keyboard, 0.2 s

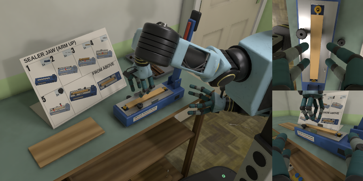R 259 665 803, -98 2 19, 18 -1 98, 112, tips 19 -66 131, 19 66 131, -19 66 131, -19 -66 131. L 42 640 823, 0 100 0, -66 0 75, 32, tips 18 24 131, 19 -24 131, -19 -24 131, -19 24 131. Base. Camera 757, 2 62 79, 100 -4 0

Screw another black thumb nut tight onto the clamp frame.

L> a4 f1 w9 q7
